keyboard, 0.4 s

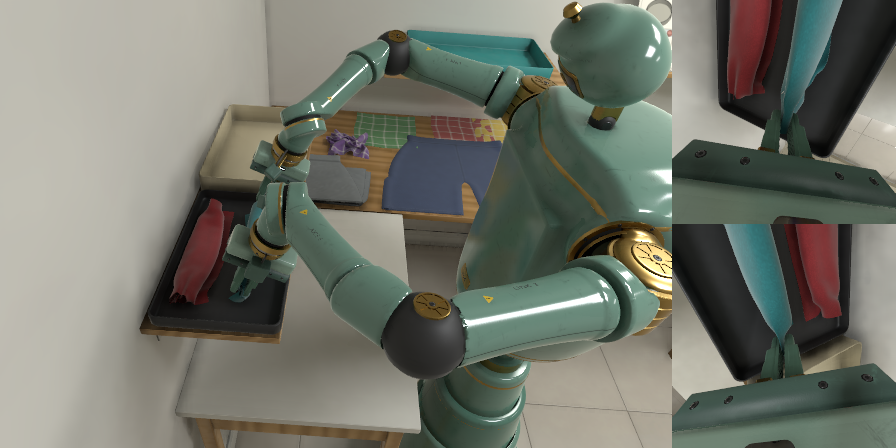R -123 644 778, -41 91 2, -91 -41 4, 5. L -133 644 526, -41 91 2, 91 41 -4, 11. Base. Camera 1028, 4 68 73, 100 -5 0

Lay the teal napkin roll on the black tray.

R> d16 j2 L> d15 r1 j2 x2
